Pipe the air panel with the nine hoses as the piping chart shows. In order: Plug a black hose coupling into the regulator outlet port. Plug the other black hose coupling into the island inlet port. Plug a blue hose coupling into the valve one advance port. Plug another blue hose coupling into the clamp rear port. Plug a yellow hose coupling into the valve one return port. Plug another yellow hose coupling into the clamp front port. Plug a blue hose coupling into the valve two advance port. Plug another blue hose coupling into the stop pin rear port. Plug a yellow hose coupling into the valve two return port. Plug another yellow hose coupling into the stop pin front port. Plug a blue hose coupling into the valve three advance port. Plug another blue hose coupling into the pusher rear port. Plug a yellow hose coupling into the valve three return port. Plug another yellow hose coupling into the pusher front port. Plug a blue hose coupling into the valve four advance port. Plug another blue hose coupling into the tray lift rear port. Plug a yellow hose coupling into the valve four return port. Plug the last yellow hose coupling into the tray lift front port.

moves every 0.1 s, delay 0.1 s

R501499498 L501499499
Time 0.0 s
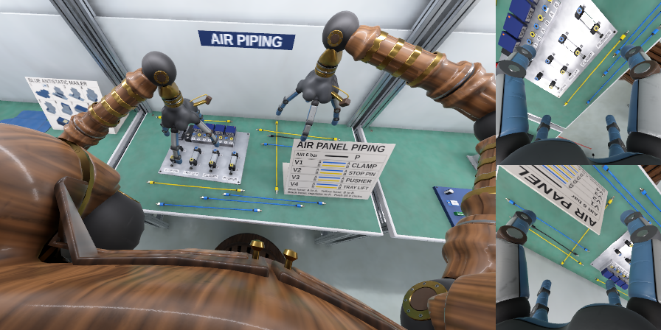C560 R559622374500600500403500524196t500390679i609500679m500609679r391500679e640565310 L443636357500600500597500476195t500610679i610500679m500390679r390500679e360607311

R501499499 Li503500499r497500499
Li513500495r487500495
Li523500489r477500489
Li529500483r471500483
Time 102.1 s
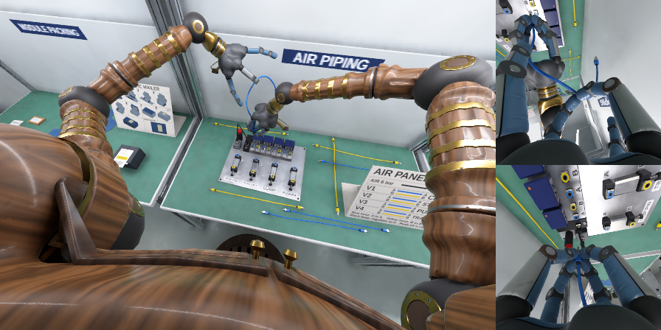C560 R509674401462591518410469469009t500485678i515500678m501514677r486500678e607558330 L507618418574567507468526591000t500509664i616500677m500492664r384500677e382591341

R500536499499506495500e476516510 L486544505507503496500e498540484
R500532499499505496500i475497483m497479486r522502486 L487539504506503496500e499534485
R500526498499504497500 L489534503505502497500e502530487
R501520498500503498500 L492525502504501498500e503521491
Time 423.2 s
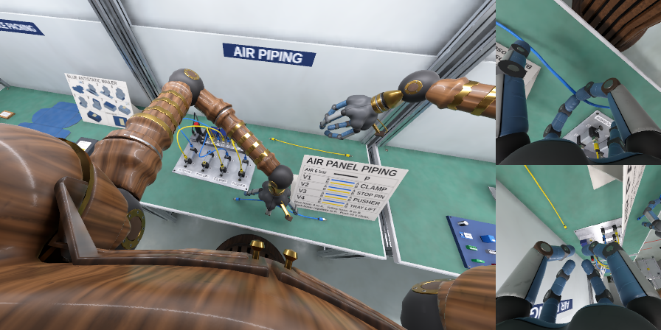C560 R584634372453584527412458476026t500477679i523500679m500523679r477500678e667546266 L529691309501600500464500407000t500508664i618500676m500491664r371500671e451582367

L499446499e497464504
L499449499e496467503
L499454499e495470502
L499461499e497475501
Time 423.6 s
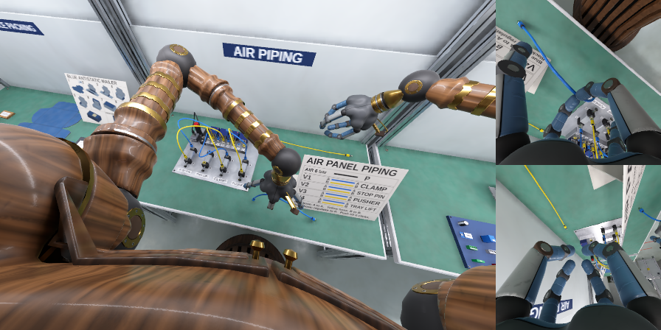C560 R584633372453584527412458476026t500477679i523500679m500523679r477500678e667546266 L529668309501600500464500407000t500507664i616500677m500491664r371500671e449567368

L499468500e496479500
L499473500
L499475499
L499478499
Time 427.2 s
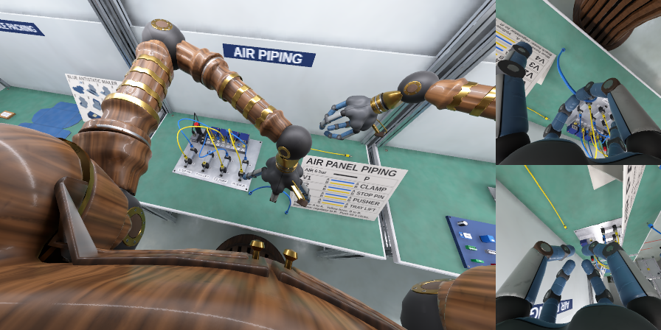C560 R584634372453584527412458477026t500477679i523500679m500523679r477500678e667546266 L529651309500600499464500407000t500507664i616500677m500491664r371500671e446557368

hold
hold
hold
hold
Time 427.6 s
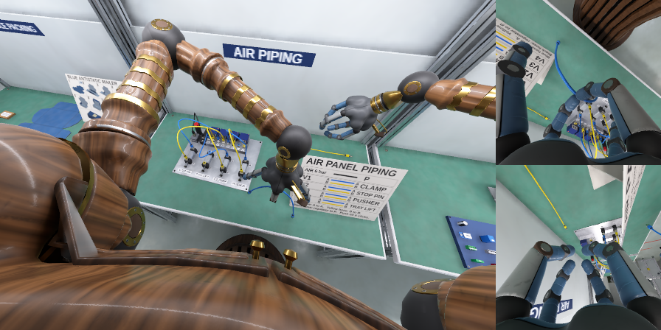C560 R584634372453584527412458477026t500477679i523500679m500523679r477500678e667546266 L529651309500600499464500407000t500507664i616500677m500491664r371500671e446557368

hold
hold
hold
hold
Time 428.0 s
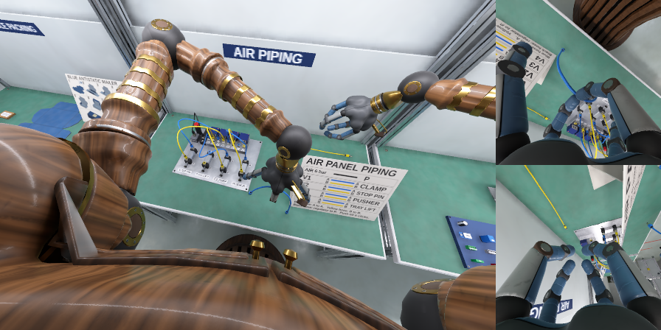C560 R584634372453584527412458476026t500477679i523500679m500523679r477500678e667546266 L529651309500600499464500407000t500507664i616500677m500491664r371500671e446557368

hold
hold
hold
hold
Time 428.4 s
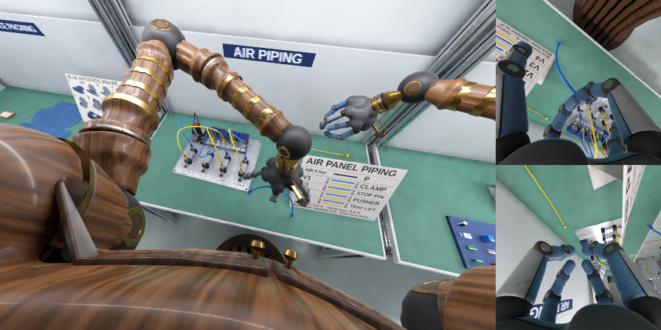C560 R584634372453584527412458477026t500477679i523500679m500523679r477500678e667546266 L529651309500600499464500407000t500507664i616500677m500491664r371500671e446557368

hold
hold
hold
hold
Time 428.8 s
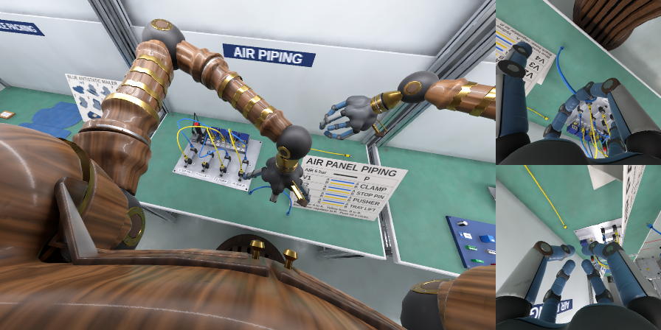C560 R584634372453584527412458476026t500477679i523500679m500523679r477500678e667546266 L529651309500600499464500407000t500507664i616500677m500491664r371500671e446557368

hold
hold
hold
hold
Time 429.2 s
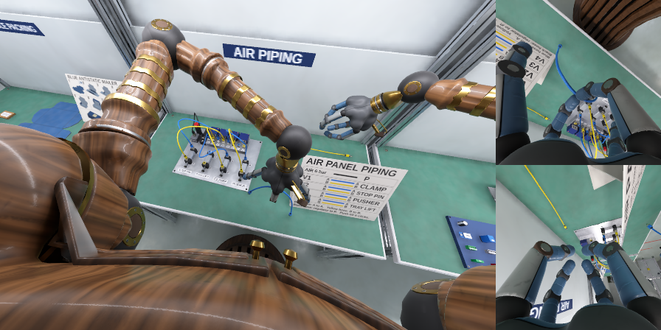C560 R584634372453584527412458477026t500477679i523500679m500523679r477500678e667546266 L529651309500600499464500407000t500507664i616500677m500491664r371500671e446557368

hold
hold
hold
hold
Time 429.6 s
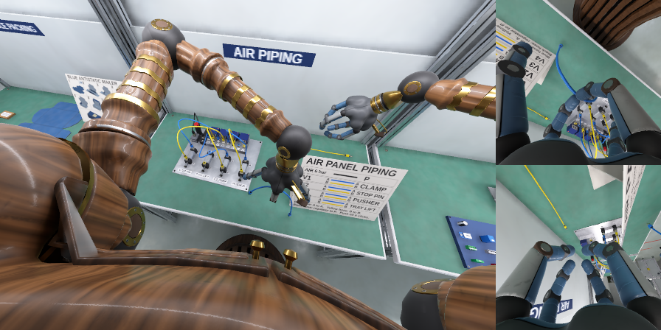C560 R584634372453584527412458477026t500477679i523500679m500523679r477500678e667546266 L529651309500600499464500407000t500507664i616500677m500491664r371500671e446557368

hold
hold
hold
hold
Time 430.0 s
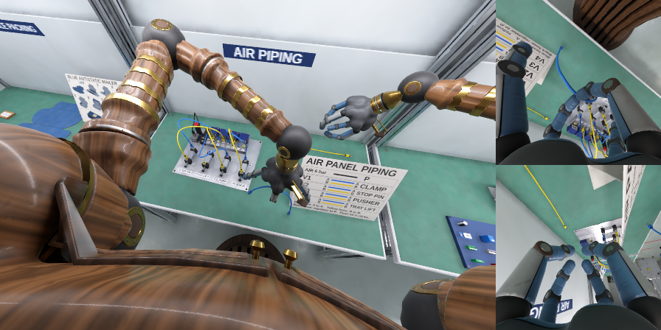C560 R584634372453584527412458477026t500477679i523500679m500523679r477500678e667546266 L529651309500600499464500407000t500507664i616500677m500491664r371500671e446557368

hold
hold
hold
hold
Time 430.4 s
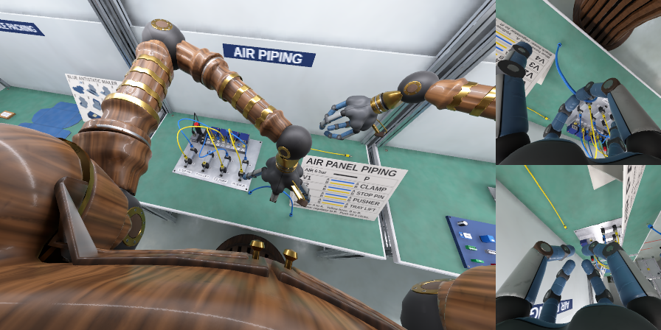C560 R584634372453584527412458477026t500477679i523500679m500523679r477500678e667546266 L529651309500600499464500407000t500507664i616500677m500491664r371500671e446557368

hold
hold
hold
hold
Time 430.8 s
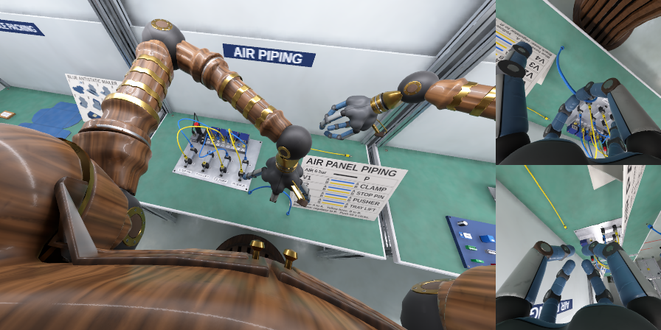C560 R584634372453584527412458476026t500477679i523500679m500523679r477500678e667546266 L529651309500600499464500407000t500507664i616500677m500491664r371500671e446557368

hold
hold
hold
hold
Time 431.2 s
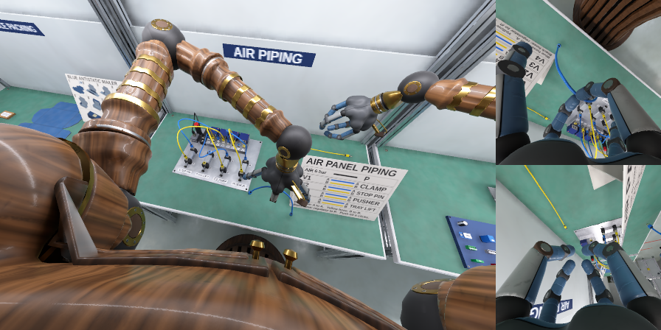C560 R584634372453584527412458477026t500477679i523500679m500523679r477500678e667546266 L529651309500600499464500407000t500507664i616500677m500491664r371500671e446557368

hold
hold
hold
hold
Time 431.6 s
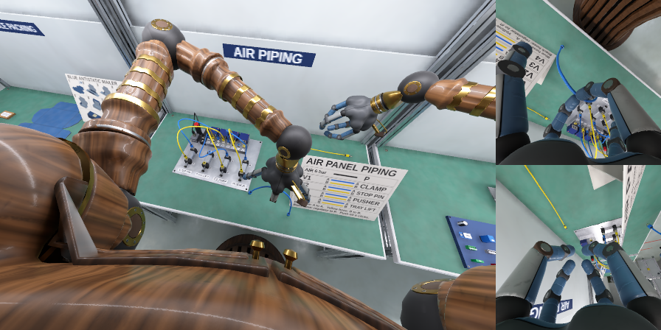C560 R584634372453584527412458476026t500477679i523500679m500523679r477500678e667546266 L529651309500600499464500407000t500507664i616500677m500491664r371500671e446557368

hold
hold
hold
hold
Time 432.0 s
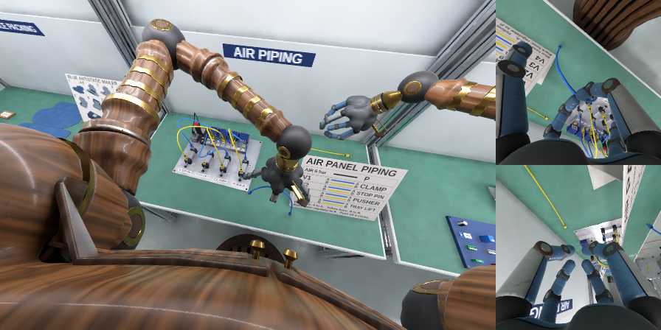C560 R584634372453584527412458476026t500477679i523500679m500523679r477500678e667546266 L529651309500600499464500407000t500507664i616500677m500491664r371500671e446557368

hold
hold
hold
hold
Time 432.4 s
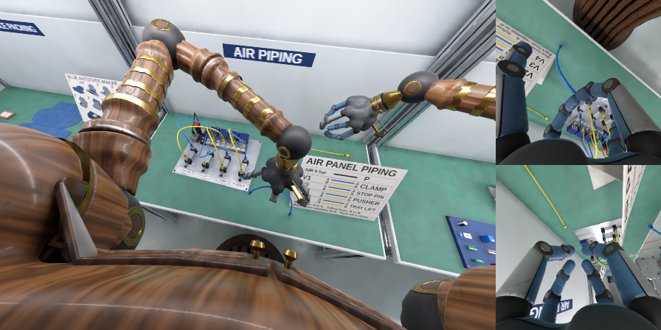C560 R584634372453584527412458477026t500477679i523500679m500523679r477500678e667546266 L529651309500600499464500407000t500507664i616500677m500491664r371500671e446557368

hold
hold
hold
hold
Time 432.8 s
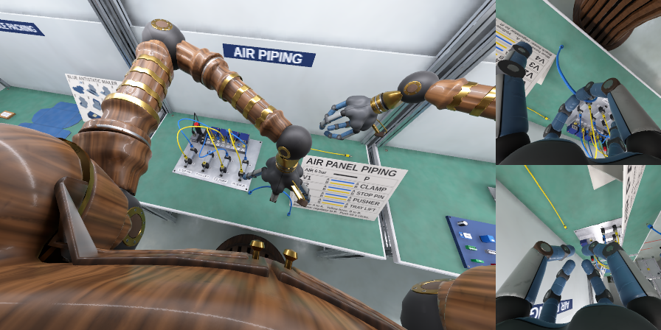C560 R584634372453584527412458477026t500477679i523500679m500523679r477500678e667546266 L529651309500600499464500407000t500507664i616500677m500491664r371500671e446557368

hold
hold
hold
hold
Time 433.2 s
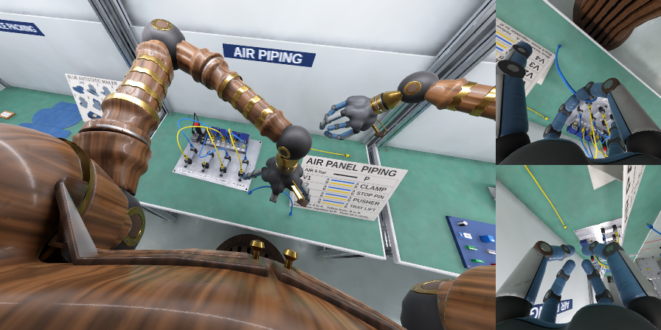C560 R584634372453584527412458476026t500477679i523500679m500523679r477500678e667546266 L529651309500600499464500407000t500507664i616500677m500491664r371500671e446557368

hold
hold
hold
hold
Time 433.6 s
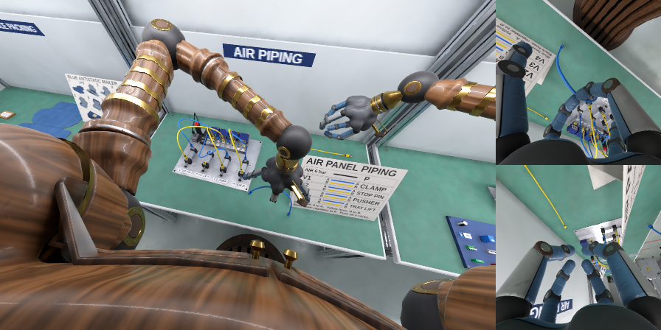C560 R584634372453584527412458477026t500477679i523500679m500523679r477500678e667546266 L529651309500600499464500407000t500507664i616500677m500491664r371500671e446557368

R497499493t500495500i505500500m500505500r495500500 L498496502501502500500
R495499486t500490500i510500500m500510500r490500500 L497493506502503500500e496490499
R493499479t500485500i515500500m500515500r485500500e502496490 L497489510503505499500e492486499
R491498473t500483500i518500500m500518500r483500501e503493487 L497486514503506499500
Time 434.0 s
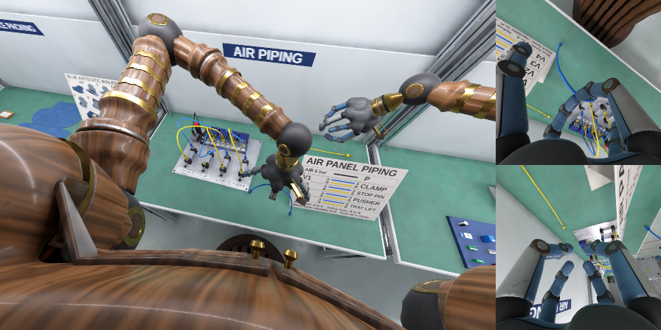C560 R583634367453584527412459477044t500467679i531500679m500531679r469500678e668544263 L529648312501600502459502409000t500507664i616500677m500491664r371500671e445552367

R490498466r487500501e504491482 L496482519504508499500
R488499461e504491479 L495480523505509499500
R488499459e503491478 L494476527506511499500
R488499460500499500500e503490478 L494472530507513499500
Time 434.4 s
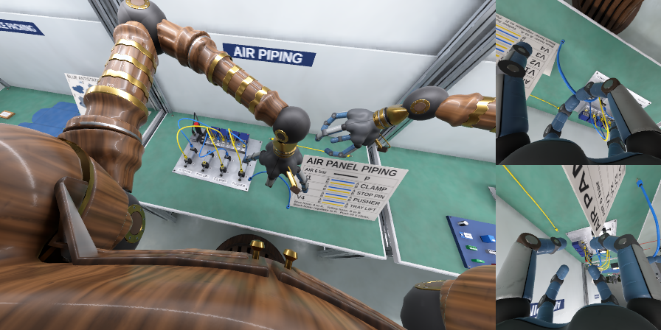C560 R579633353453584527412459477069t500456679i544500679m500544679r456500679e669540256 L527641321503600508449508414000t500507664i616500677m500491664r371500671e439546366

R489499464e502492482 L494469535508514498500
R491499471e502495485 L493467538509515498500
R493499478e501496489 L492466540509516498500
R494499485 L493465540509516498500
